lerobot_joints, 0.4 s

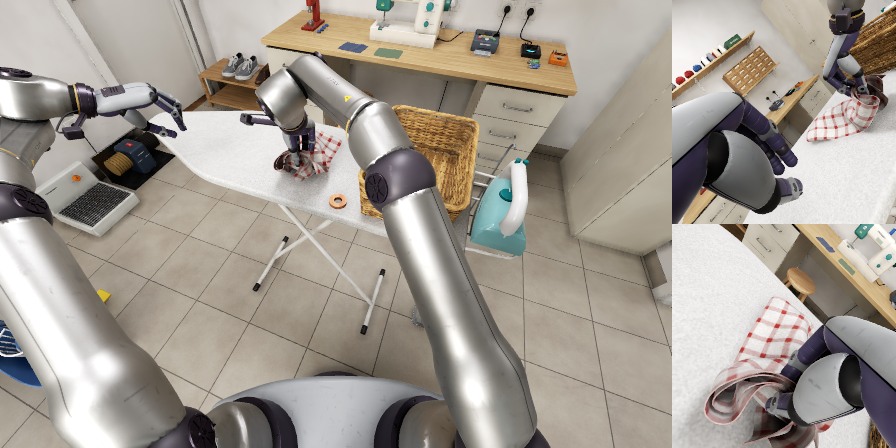R joints -31 64 37 139 -66 -133, 640 96 950, -6 0 -100, 98 -17 -6, 0, tips 19 42 138, 23 60 139, 5 57 139, -12 55 134. L joints 31 44 48 -132 -78 78, 639 388 1045, 30 -34 -89, -47 75 -45, 12, tips 17 -37 137, 24 -66 138, 5 -66 138, -13 -67 134. Camera 44 0 1436, 61 0 -79, -1 -100 0
{"right_j1.pos": -30.6, "right_j2.pos": 63.6, "right_j3.pos": 37.0, "right_j4.pos": 138.8, "right_j5.pos": -65.7, "right_j6.pos": -133.2, "right_grip.pos": 0, "right_thumb_x.pos": 18.8, "right_thumb_y.pos": 42.1, "right_thumb_z.pos": 138.3, "right_index_x.pos": 23.2, "right_index_y.pos": 60.1, "right_index_z.pos": 139.2, "right_middle_x.pos": 5.5, "right_middle_y.pos": 57.4, "right_middle_z.pos": 138.6, "right_ring_x.pos": -12.1, "right_ring_y.pos": 54.7, "right_ring_z.pos": 134.3, "left_j1.pos": 31.0, "left_j2.pos": 44.4, "left_j3.pos": 47.7, "left_j4.pos": -131.8, "left_j5.pos": -78.4, "left_j6.pos": 77.7, "left_grip.pos": 12, "left_thumb_x.pos": 16.9, "left_thumb_y.pos": -37.2, "left_thumb_z.pos": 137.2, "left_index_x.pos": 23.7, "left_index_y.pos": -65.6, "left_index_z.pos": 138.2, "left_middle_x.pos": 5.5, "left_middle_y.pos": -66.1, "left_middle_z.pos": 138.0, "left_ring_x.pos": -13.2, "left_ring_y.pos": -66.5, "left_ring_z.pos": 133.5}

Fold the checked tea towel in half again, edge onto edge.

{"right_j1.pos": -30.5, "right_j2.pos": 63.8, "right_j3.pos": 36.8, "right_j4.pos": 139.1, "right_j5.pos": -65.9, "right_j6.pos": -133.2, "right_grip.pos": 0, "right_thumb_x.pos": 22.3, "right_thumb_y.pos": 88.4, "right_thumb_z.pos": 113.3, "right_index_x.pos": 21.0, "right_index_y.pos": 31.5, "right_index_z.pos": 124.9, "right_middle_x.pos": 5.5, "right_middle_y.pos": 43.1, "right_middle_z.pos": 129.9, "right_ring_x.pos": -11.6, "right_ring_y.pos": 53.0, "right_ring_z.pos": 133.5, "left_j1.pos": 31.0, "left_j2.pos": 44.4, "left_j3.pos": 47.7, "left_j4.pos": -131.8, "left_j5.pos": -78.5, "left_j6.pos": 77.7, "left_grip.pos": 11, "left_thumb_x.pos": 17.0, "left_thumb_y.pos": -37.2, "left_thumb_z.pos": 137.3, "left_index_x.pos": 23.6, "left_index_y.pos": -65.6, "left_index_z.pos": 137.3, "left_middle_x.pos": 5.5, "left_middle_y.pos": -66.3, "left_middle_z.pos": 137.6, "left_ring_x.pos": -13.1, "left_ring_y.pos": -66.6, "left_ring_z.pos": 133.5}
